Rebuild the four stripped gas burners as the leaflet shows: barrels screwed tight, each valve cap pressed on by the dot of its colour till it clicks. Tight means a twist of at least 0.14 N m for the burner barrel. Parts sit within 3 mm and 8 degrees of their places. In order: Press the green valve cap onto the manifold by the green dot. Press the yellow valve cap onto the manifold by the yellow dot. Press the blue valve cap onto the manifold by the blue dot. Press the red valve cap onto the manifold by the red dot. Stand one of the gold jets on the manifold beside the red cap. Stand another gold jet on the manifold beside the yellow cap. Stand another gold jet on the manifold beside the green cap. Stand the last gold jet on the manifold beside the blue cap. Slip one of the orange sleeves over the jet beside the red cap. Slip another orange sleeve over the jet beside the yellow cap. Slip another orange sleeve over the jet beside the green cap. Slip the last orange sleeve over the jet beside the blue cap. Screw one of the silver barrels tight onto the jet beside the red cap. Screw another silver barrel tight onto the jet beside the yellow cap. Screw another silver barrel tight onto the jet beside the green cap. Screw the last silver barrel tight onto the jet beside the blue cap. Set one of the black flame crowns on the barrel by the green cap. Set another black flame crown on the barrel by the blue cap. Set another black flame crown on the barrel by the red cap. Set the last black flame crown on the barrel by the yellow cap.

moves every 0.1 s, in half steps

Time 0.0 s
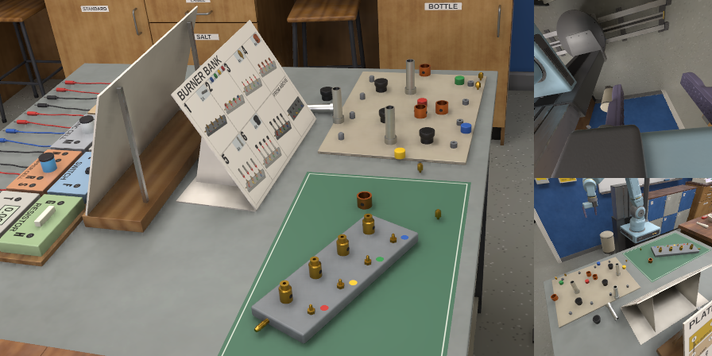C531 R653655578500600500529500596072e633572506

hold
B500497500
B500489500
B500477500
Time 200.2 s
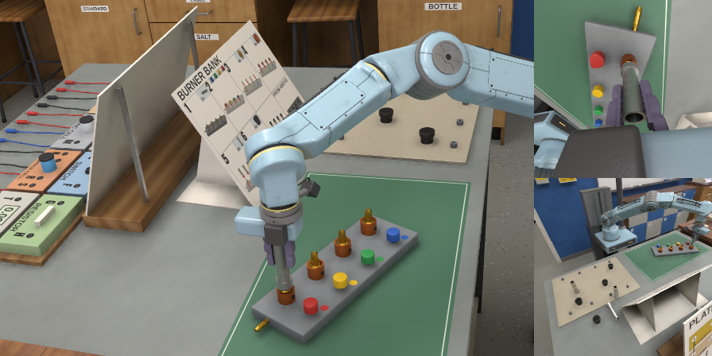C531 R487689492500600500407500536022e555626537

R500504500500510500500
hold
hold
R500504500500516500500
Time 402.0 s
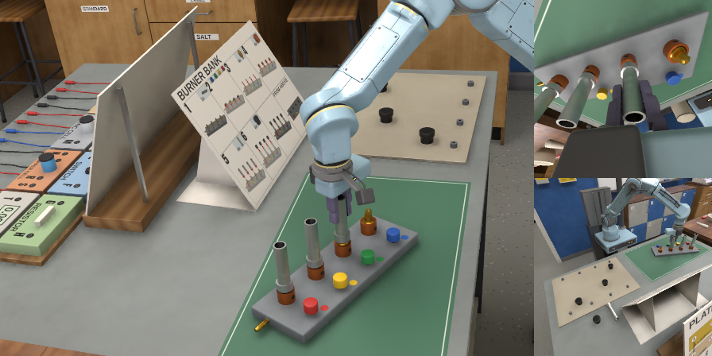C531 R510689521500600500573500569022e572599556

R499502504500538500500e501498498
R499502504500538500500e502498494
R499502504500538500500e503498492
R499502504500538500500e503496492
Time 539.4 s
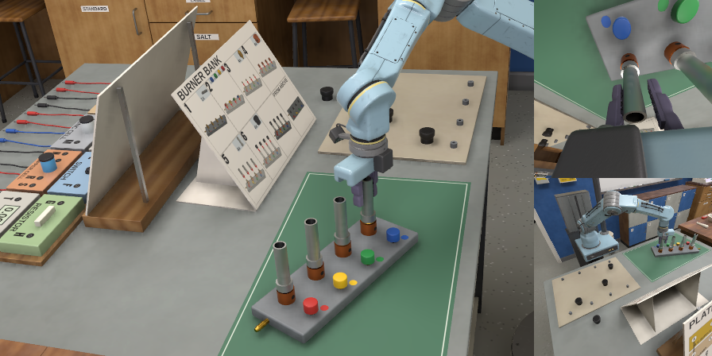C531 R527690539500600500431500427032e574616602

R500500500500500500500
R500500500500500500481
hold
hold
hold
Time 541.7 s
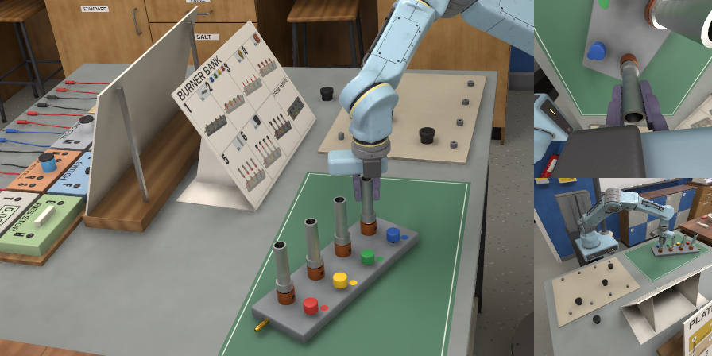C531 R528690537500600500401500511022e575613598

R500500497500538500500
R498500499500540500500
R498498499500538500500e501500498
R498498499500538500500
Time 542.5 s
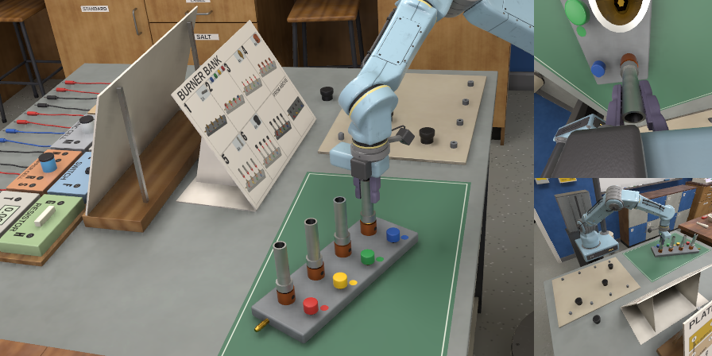C531 R528690535500600500424500564022e576612595

R497498498500538500500
R496498499500538500500
R496500499500538500500e500500497
R496500499500538500500e500500497
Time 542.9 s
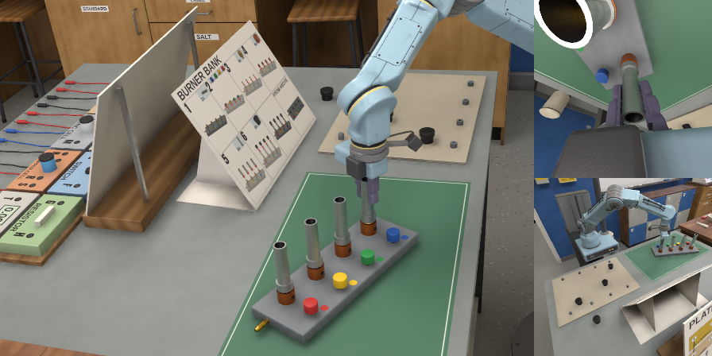C531 R527690535500600500445500584022e577612593

R496500499500538500500e501498496
R496500499500540500500e503498495
R496500499500538500500
R497500500500538500500
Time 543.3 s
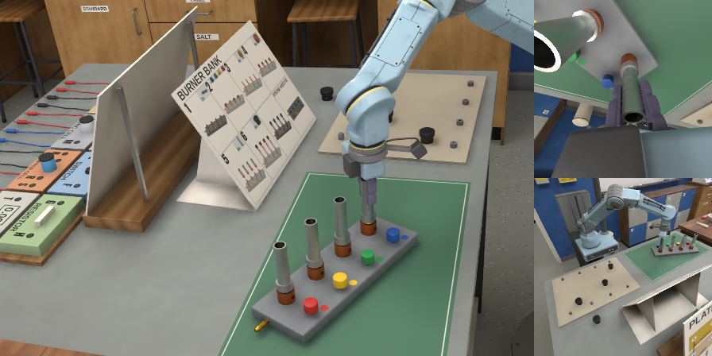C531 R526690535500600500472500596022e577611592

R496500502500538500500
R496500502500538500500
R496500502500538500500
R496500502500538500500
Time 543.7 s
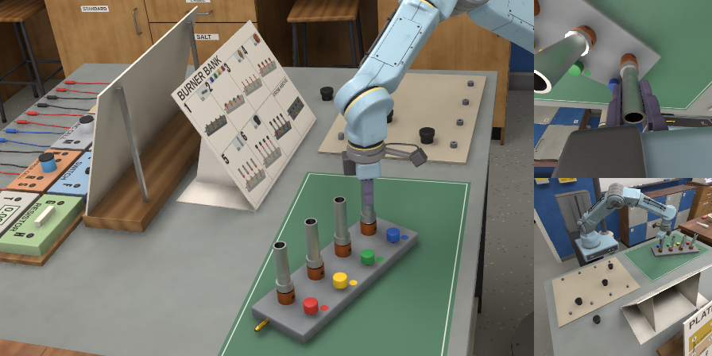C531 R526690534500600500501500600022e578611590

R496500502500538500500
R496500502500538500500
R496500502500538500500e501500498
R496500502500540500500
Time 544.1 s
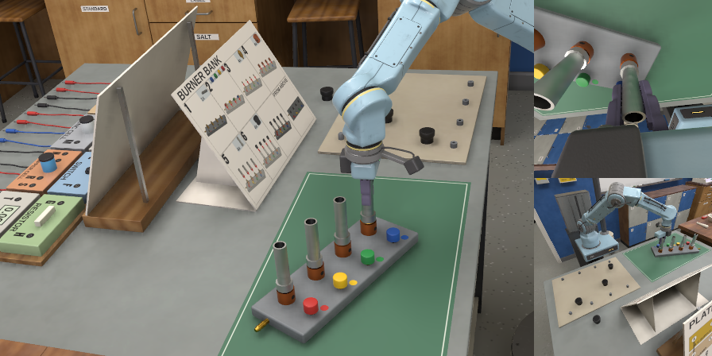C531 R525690534500600500526500597022e578610589

R498500503500538500500
R498500503500538500500
R497500505500538500500
R497500505500538500500
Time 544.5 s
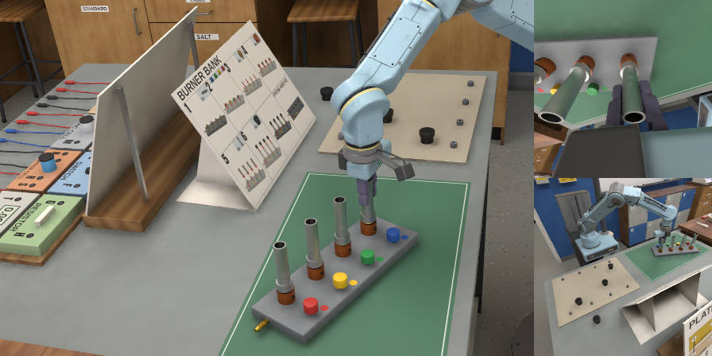C531 R524690535500600500556500583022e579610587

R497500505500538500500
R497500505500538500500
R497500505500538500500e501498498
R499500504500538500500e501498498
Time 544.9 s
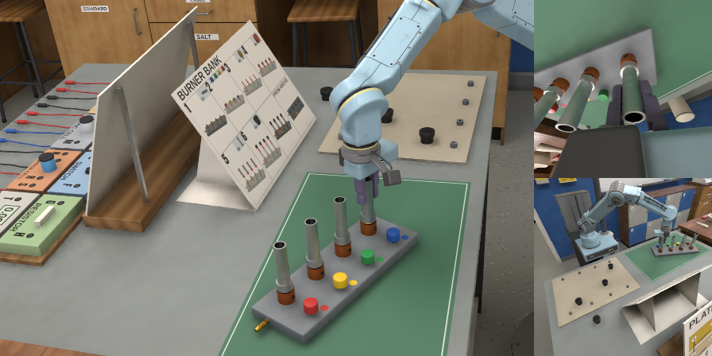C531 R523690535500600500578500563022e580609586

R499500504500538500500e502496497
R498500506500538500500e502496497
R500500507500538500500e503496495
R500500507500538500500e505496496
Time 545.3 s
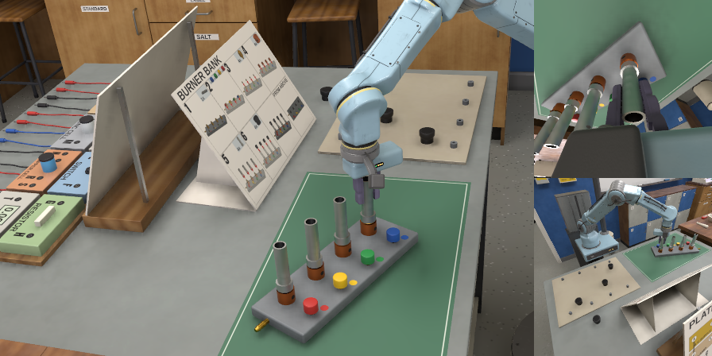C531 R523690536500600500593500537022e580608585

R500500507500538500500e503496495
R500500507500538500500e503496495
R500500507500538500500e503496495
R501500506500538500500e505494493
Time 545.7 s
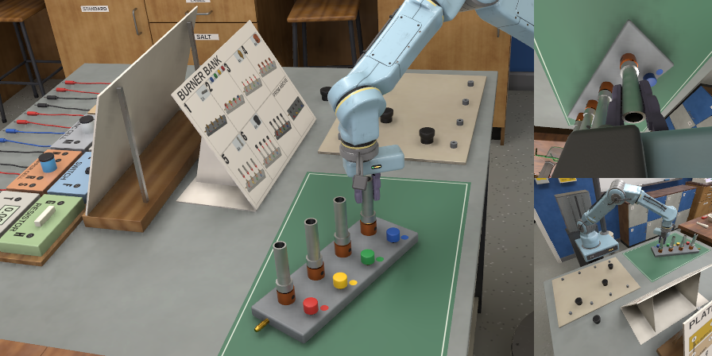C531 R523690536500600500599500513022e581608584

R501500506500538500500e506494495
R501500506500538500500e505494496
R503500507500538500500
R501500506500538500500
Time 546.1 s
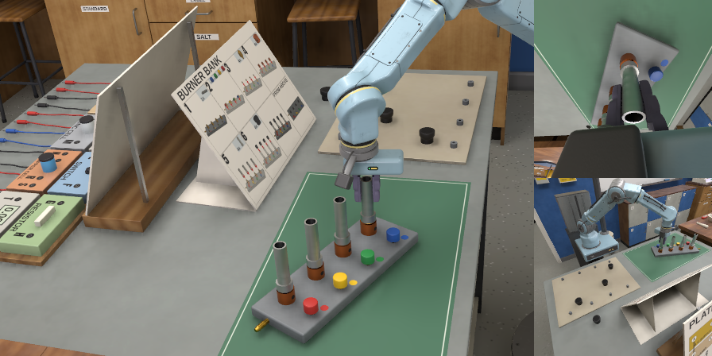C531 R523690537500600500598500480022e582606582

R503500507500538500500
R503500507500538500500
R503500507500536500500
R503500507500538500500
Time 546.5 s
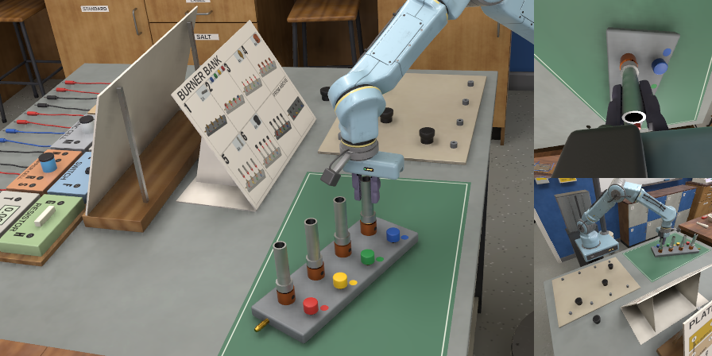C531 R523690538500600500588500452022e584605581

R503500507500538500500
R504500505500538500500
R504500505500538500500
R504500505500538500500e504496498
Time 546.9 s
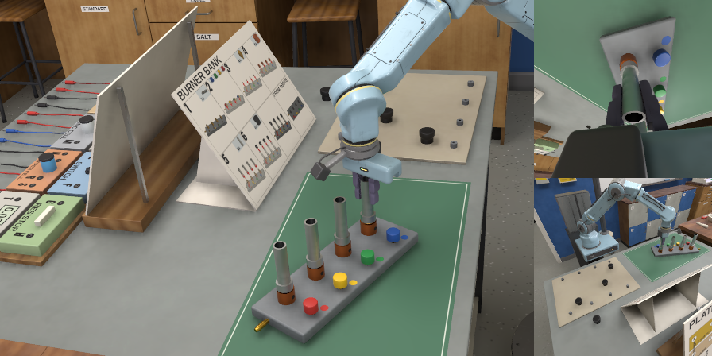C531 R523690539500600500570500429022e585604579

R504500505500538500500e504496498
R504500505500536500500e508494489
R505500503500522500500
hold
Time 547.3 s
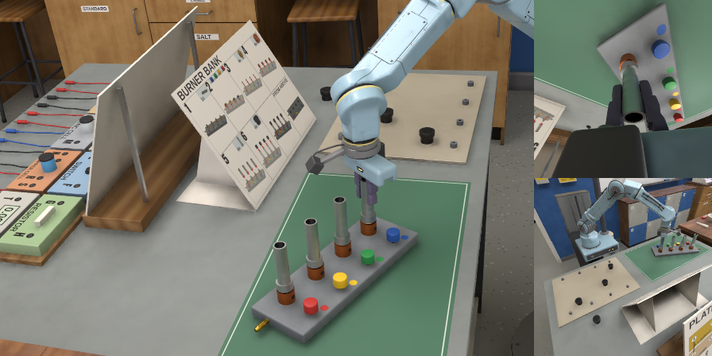C531 R524690539500600500552500414022e586603577

hold
R503500502500498500515
R503500502500498500510
hold
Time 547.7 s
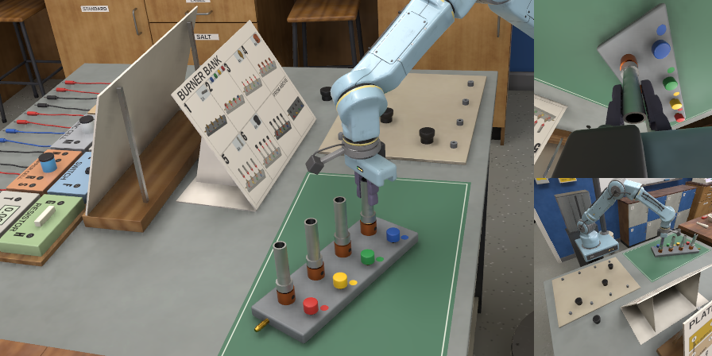C531 R524690539500600500551500414024e587603577

hold
R498502499
R497500500500492500500
R495500504501482498500
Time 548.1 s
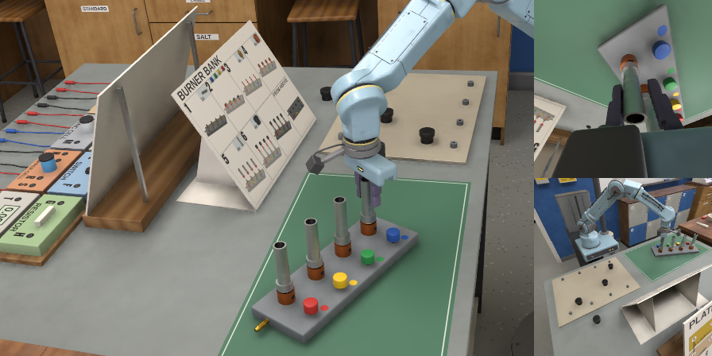C531 R524691540500600500552500414032e586603578

R496500502500472500500
R496500499500466500500
R495500497500462500500
R496500495500462500500
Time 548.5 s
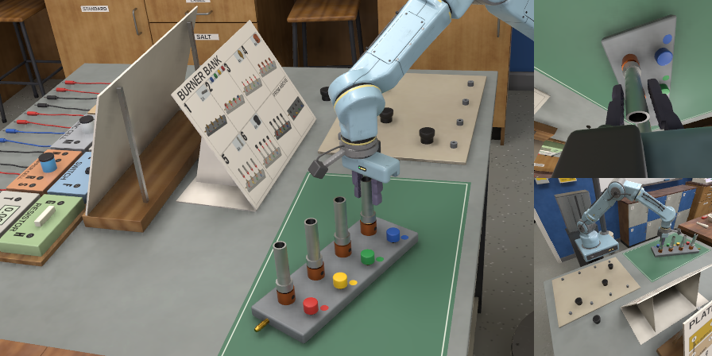C531 R523690540500600500572500431032e585604579

R498500496500462500500
R498500496500462500500
R497500498500462500500
R498500496500462500500
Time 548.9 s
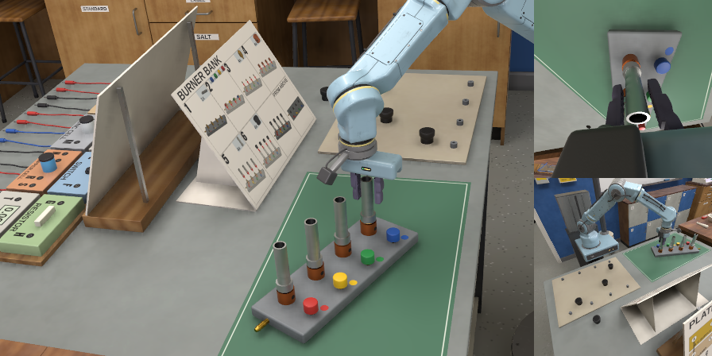C531 R522691539500600500587500451032e584605580

R499500494500462500500
R499500494500462500500
R499500494500462500500e493508510
R500498497500464500500e492508511
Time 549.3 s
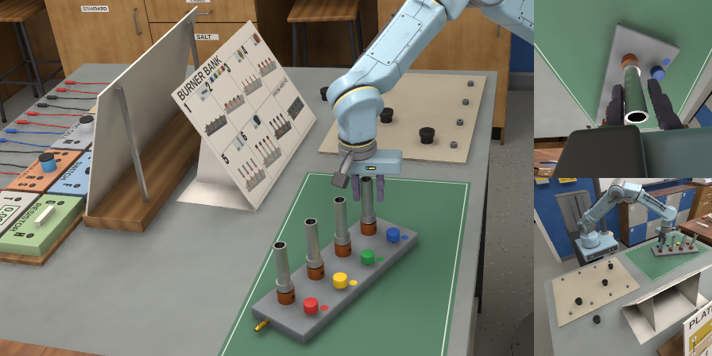C531 R522690538500600500598500479032e583607581

R500500497500462500500
R500500493500462500500
R500500493500462500500
R501500496500462500500
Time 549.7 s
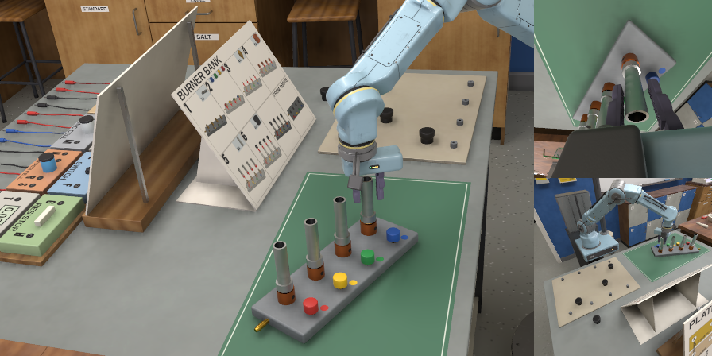C531 R522690536500600500599500512032e582608583

R502500497500462500500
R502502497500462500500
R502502494500462500500
R502500494500462500500
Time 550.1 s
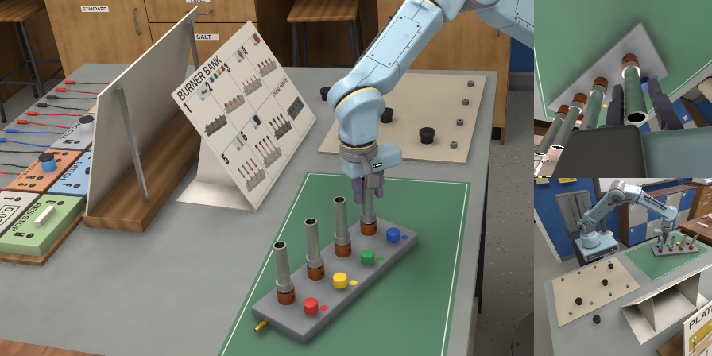C531 R522690536500600500592500540032e581608584

R502500497500462500500
R502500497500464500500
R502500497500464500500e493506510
R502500497500462500500
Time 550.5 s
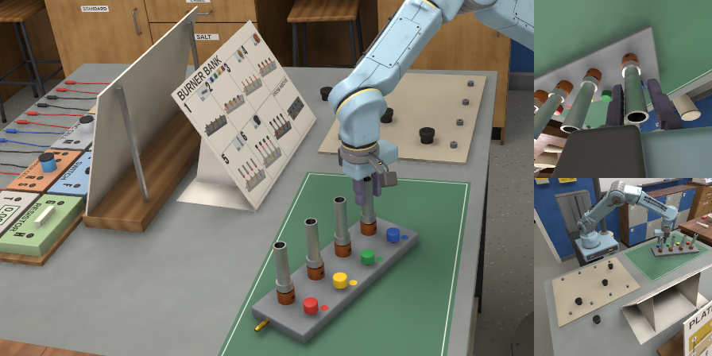C531 R523690535500600500576500564032e580609585

R503500500500462500500
R505500496502462501500
R505500496500464500500
R504500498500462500500
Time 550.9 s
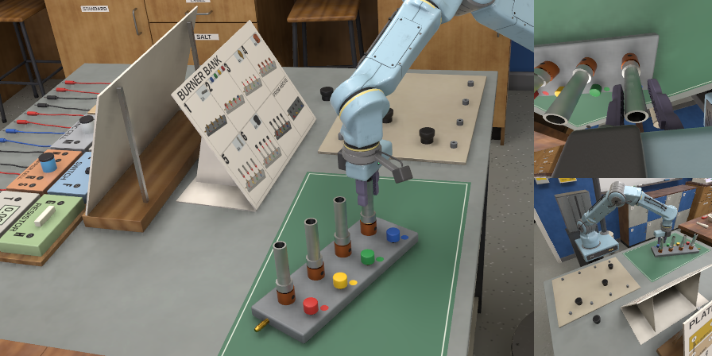C531 R524690534500600500555500584032e579610586

R503500500500462500500
R504500498500462500500
R506500499500462500500
R506500499500462500500
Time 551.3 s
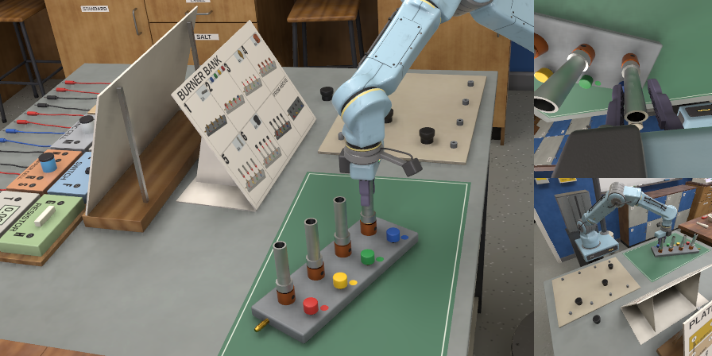C531 R524690534500600500531500595032e579610588

R504500498500462500500e495504511
R503500500500462500500e493506510
R503502502500464500500e497504508
R507500500500464500500e498502506
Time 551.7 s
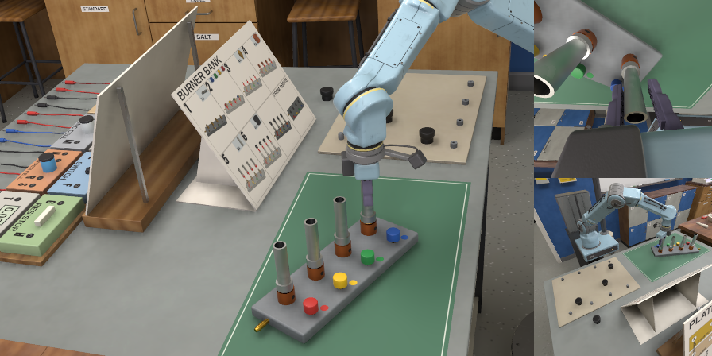C531 R525690534500600500503500600032e578611589

R507500500500462500500e497502508
R504500501500462500500e497502508
R504500501500462500500e497502508
R504500501500462500500
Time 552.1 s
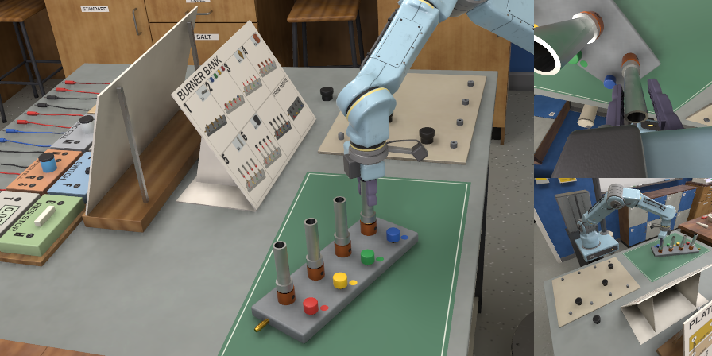C531 R527690534500600500470500596032e578611591

R503500502500462500500
R503502502500462500500
R505500503500462500500
R505500503500462500500
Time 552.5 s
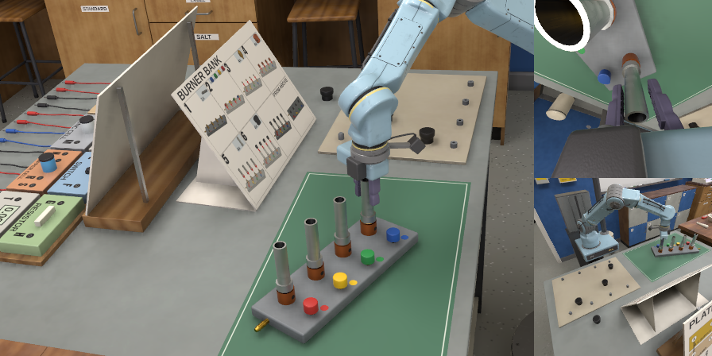C531 R528691534500600500444500583032e577611593

R502500504500464500500
R500500503500464500500
R502500504500462500500
R503500502500460500500
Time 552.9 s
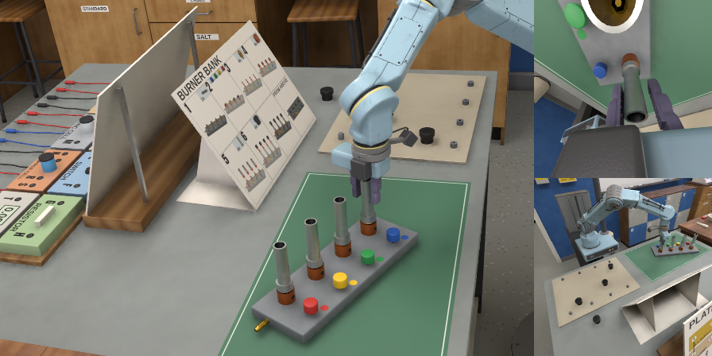C531 R528690535500600500423500563032e577612594

R502500504500462500500e495506514
R502500504500462500500
R503500507500462500500
R503498502500462500500
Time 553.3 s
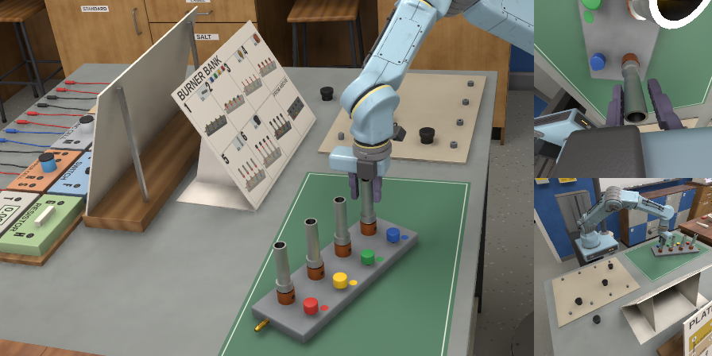C531 R529691536500600500407500538032e576612597

R502498504500462500500
R499500504499462502500
R499502504499462502500
R501502506500464500500
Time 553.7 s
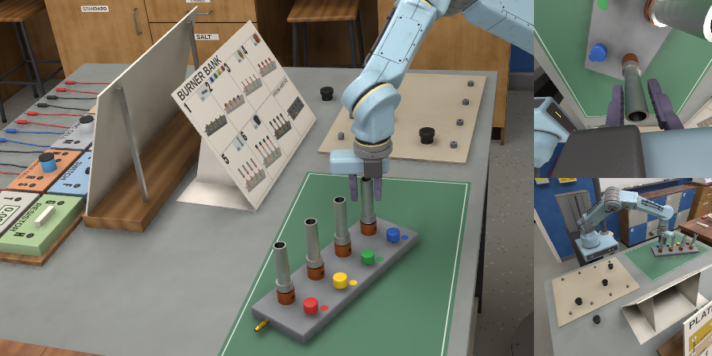C531 R529690537500600500400500509032e576613598

R501500506500464500500
R499500504500462500500
R498500503500462500500e493510510
R498502503500462500500
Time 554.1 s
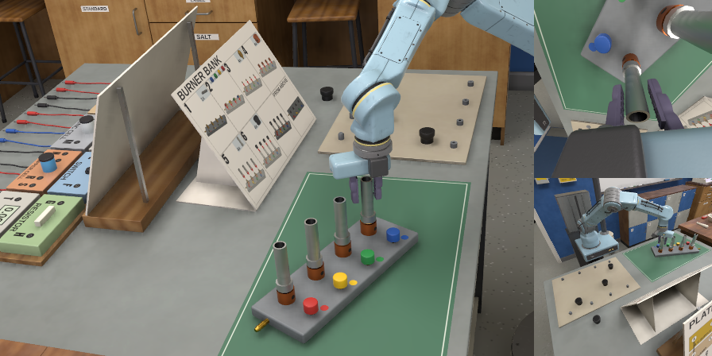C531 R529690538500600500402500481032e575614600

R499500504500462500500
R500498503500462500500
R498500503500462500500
R497502505500462500500
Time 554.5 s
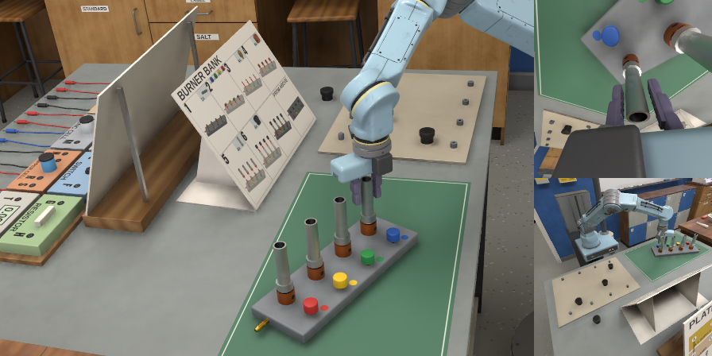C531 R528691539500600500412500453032e575615601

R498500503500462500500
R498500503500462500500
R495500504500462500500
R495500504500462500500e494510505
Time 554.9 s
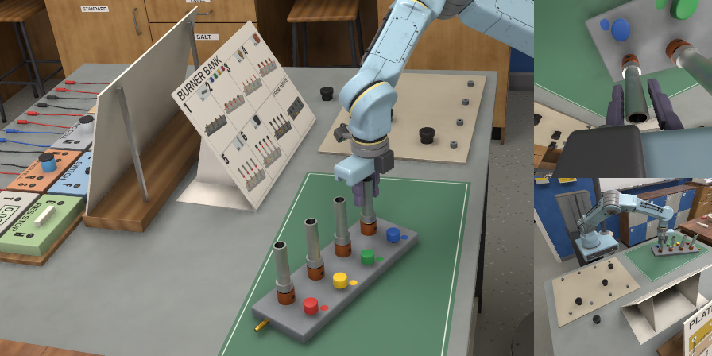C531 R528691540500600500429500429032e574615602

R494500501500462500500e494512505
R494500498500466500500
R497498498500480500500
hold
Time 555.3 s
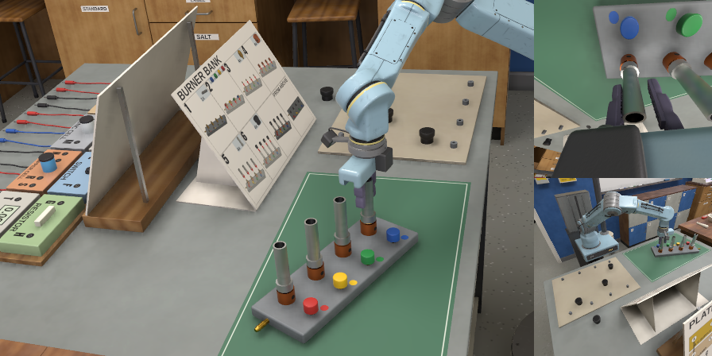C531 R527690539500600500448500415032e573617603

hold
R500500500500500500481
hold
hold
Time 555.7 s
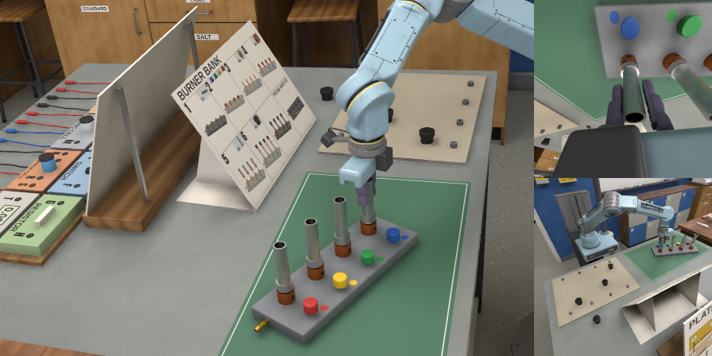C531 R527690539500600500448500414021e573617603

hold
hold
hold
R500500503500500500490
hold
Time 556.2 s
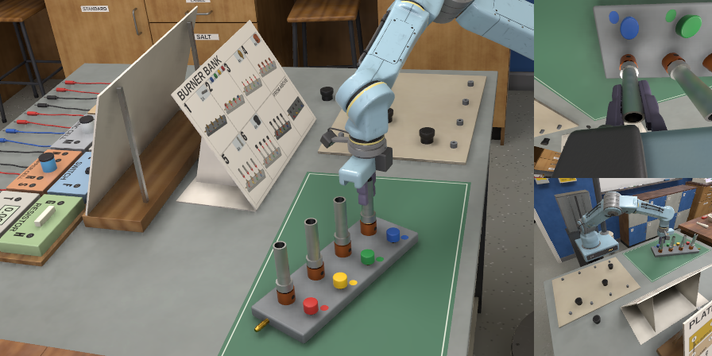C531 R527690539500600500448500414020e573617603

hold
hold
hold
R502500501500516500500
R503500500500534500500
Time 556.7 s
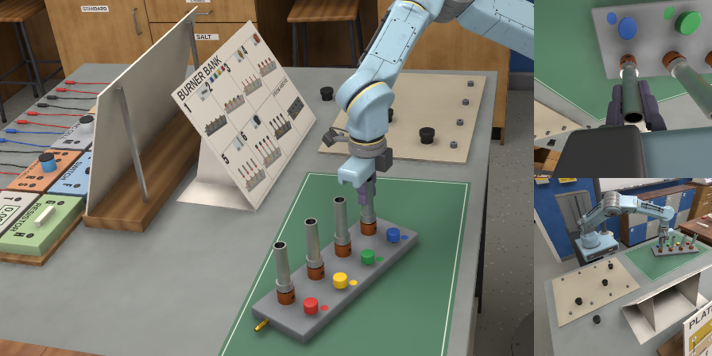C531 R527690539500600500444500417020e573617602

R503500500500540500500
R504500501500538500500
R503500500500538500500
R503500500500540500500e500498500
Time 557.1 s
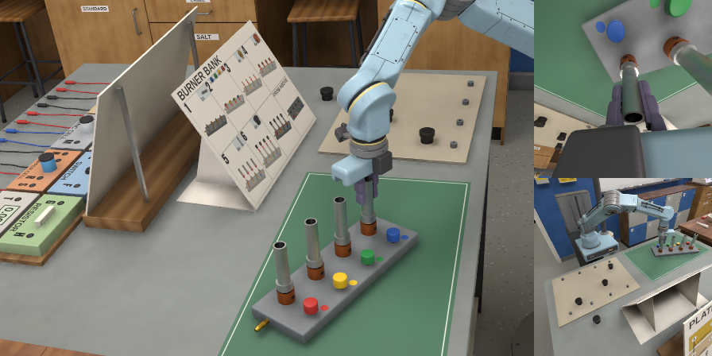C531 R527690539500600500423500436020e574616601

R503500500500540500500
R503500500500540500500
R504500498500540500500
R504500498500540500500
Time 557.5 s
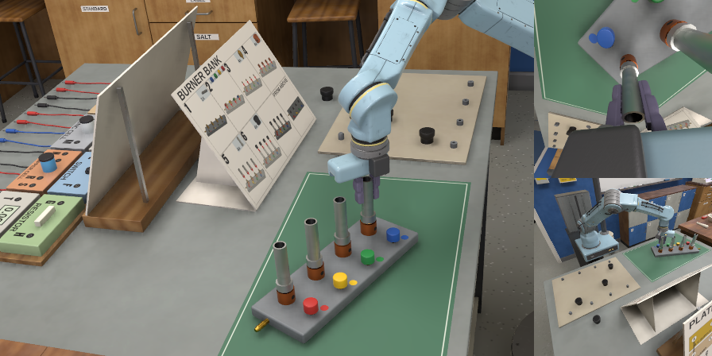C531 R528690538500600500406500465020e575615600

R504500498500540500500
R503500500500538500500
R503500500500538500500
R504498498500540500500e501500498
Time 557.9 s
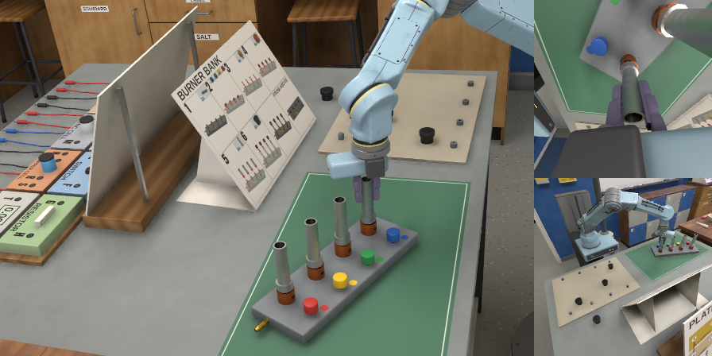C531 R528690537500600500400500490020e575614599

R503498500500540500500
R501500498500538500500
R501500498500540500500
R501500498500540500500
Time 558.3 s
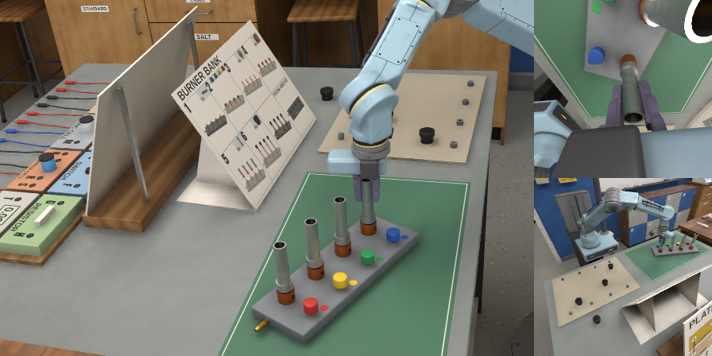C531 R528690537500600500403500523020e576613598

R501500498500540500500
R501500498500540500500
R501500498500540500500
R500500500500540500500
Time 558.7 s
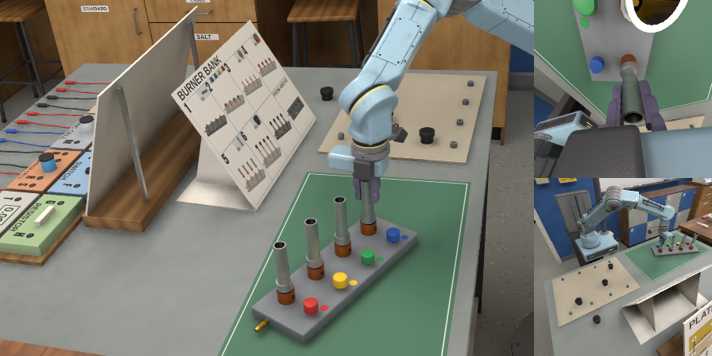C531 R528690536500600500414500551020e576612596

R500500500500538500500
R500500500500540500500
R498500499500540500500e500500497
R498500499500540500500
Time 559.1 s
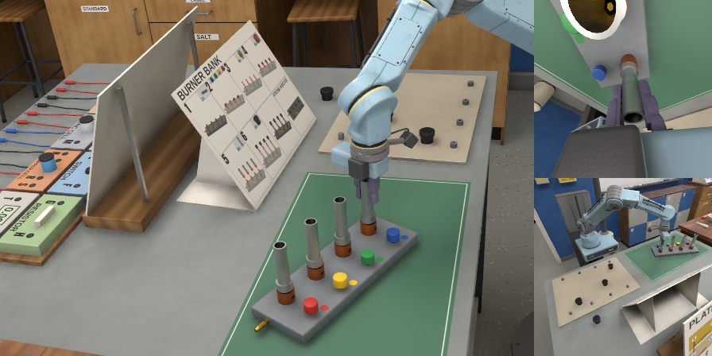C531 R527690535500600500432500573020e577612594

R498500499500540500500
R498500499500540500500
R498500499500538500500
R497500500500538500500
